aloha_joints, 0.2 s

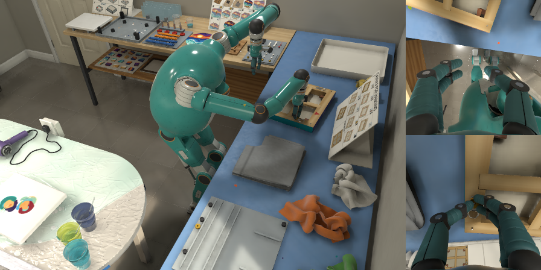R joints 97 18 -52 70 -113 104 163, 533 49 863, 0 -2 -100, 12 99 -2, 1, tips 0 -8 144, 12 9 147, -12 13 146. L joints 122 71 -57 136 -56 97 7, 292 137 1053, 1 1 -100, -1 -100 -1, 40, tips 0 29 146, 12 -28 147, -12 -28 147. Torso joints 414. Base. Camera 627 -1414 2027, -29 68 -67, 94 34 -7
[2.130, 1.236, -0.997, 2.376, -0.981, 1.689, 0.126, 0.32, 0.000, 0.029, 0.146, 0.012, -0.028, 0.147, -0.012, -0.028, 0.147, 1.691, 0.314, -0.913, 1.218, -1.972, 1.820, 2.836, 0.01, 0.000, -0.008, 0.144, 0.012, 0.009, 0.147, -0.012, 0.013, 0.146, 0.414, 0.000, 0.000, 0.000]

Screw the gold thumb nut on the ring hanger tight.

[2.129, 1.236, -0.997, 2.373, -0.982, 1.691, 0.123, 0.32, 0.000, 0.029, 0.146, 0.012, -0.028, 0.147, -0.012, -0.028, 0.147, 1.686, 0.310, -0.915, 1.206, -1.977, 1.812, 2.844, 0.00, 0.000, -0.005, 0.142, 0.012, 0.006, 0.144, -0.012, 0.008, 0.144, 0.414, 0.000, 0.000, 0.000]
